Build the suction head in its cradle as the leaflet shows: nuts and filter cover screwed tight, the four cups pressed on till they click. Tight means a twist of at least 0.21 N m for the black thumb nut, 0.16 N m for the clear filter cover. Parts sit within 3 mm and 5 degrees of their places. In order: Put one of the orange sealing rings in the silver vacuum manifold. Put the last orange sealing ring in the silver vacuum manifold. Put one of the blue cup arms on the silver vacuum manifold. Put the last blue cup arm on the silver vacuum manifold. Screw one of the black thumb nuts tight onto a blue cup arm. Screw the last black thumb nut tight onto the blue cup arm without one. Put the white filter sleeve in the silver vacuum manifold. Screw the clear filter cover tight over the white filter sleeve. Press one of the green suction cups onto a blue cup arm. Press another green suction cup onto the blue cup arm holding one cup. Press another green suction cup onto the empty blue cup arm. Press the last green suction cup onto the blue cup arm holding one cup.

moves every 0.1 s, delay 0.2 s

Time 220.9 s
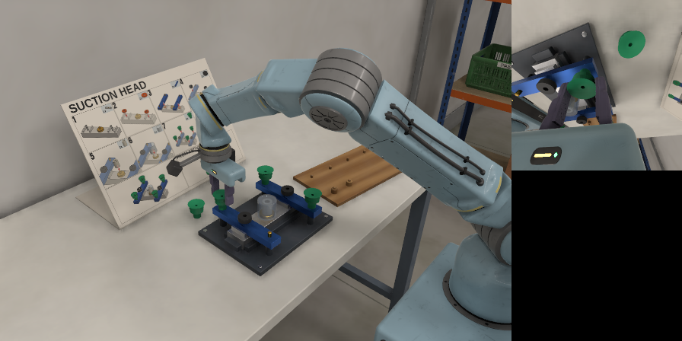C532 R474648464500600499435500576038e526564410

R499503501
R499501500
R499500501
R500499501
hold
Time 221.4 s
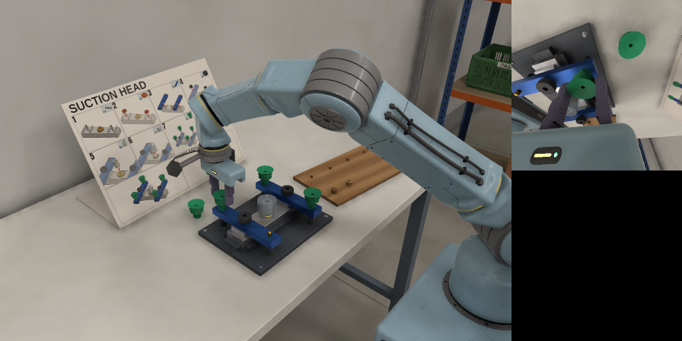C532 R474648464500600499434501575038e526564410

hold
hold
R499499501500500500516
hold
hold
hold
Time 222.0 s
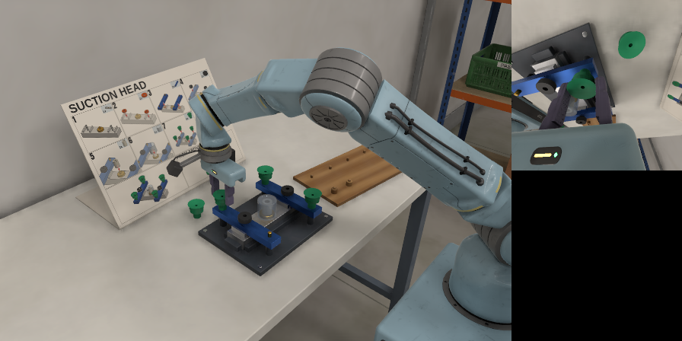C532 R474647464500600500434500575046e526564410

hold
hold
R500496501
R500488501
R495484505500506500500
R488485511500517500500
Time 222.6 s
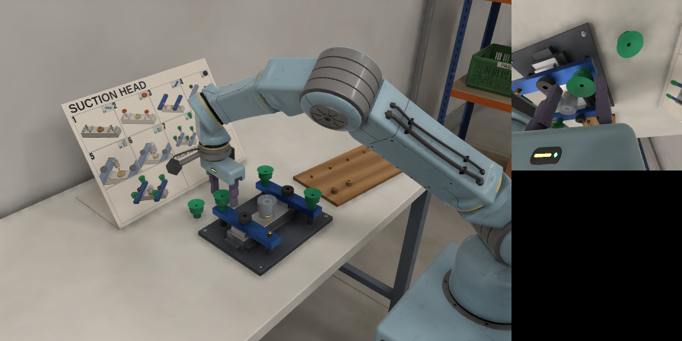C532 R474645464500600500434500575054e526563410

R481492519500530500500
R477500523500541500500
R478513522500539500500
R483526518501527500500
R489531512501514500500
